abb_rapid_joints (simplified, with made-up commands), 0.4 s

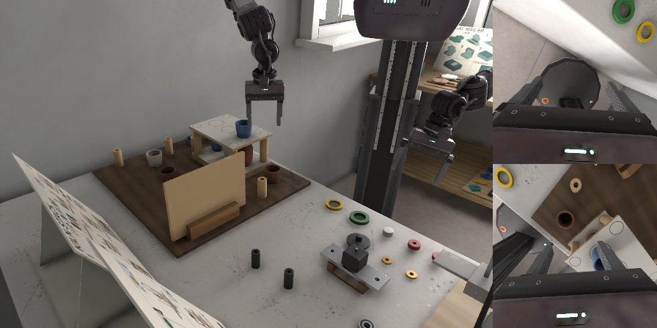R joints 16 78 -38 124 -78 -21 99, 312 -323 910, 0 0 -100, 47 -88 0, 76. L joints -42 32 -27 124 -4 -57 49, 214 115 789, 22 -19 -96, 5 -98 20, 110. Torso joints 816. Base. Camera 1225 83 1322, -78 -40 -49, -45 89 -1
T_ROB_R: MoveAbsJ [16.2,78.0,-37.9,124.0,-78.3,-21.3,99.0], v10, fine, tool0;
T_ROB_R: g_MoveTo 76.3;
T_ROB_L: MoveAbsJ [-41.9,31.7,-26.9,124.1,-4.4,-56.6,49.0], v10, fine, tool0;
T_ROB_L: g_MoveTo 110.0;
Set_torso [815.6];
Set_base [0.0,0.0,0.0];

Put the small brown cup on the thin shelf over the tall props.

T_ROB_R: MoveAbsJ [15.9,66.5,-47.6,112.4,-70.1,-32.1,81.3], v300, fine, tool0;
T_ROB_L: MoveAbsJ [-42.0,31.7,-27.0,124.0,-4.2,-56.4,48.9], v10, fine, tool0;
Set_base [0.0,0.1,0.0];
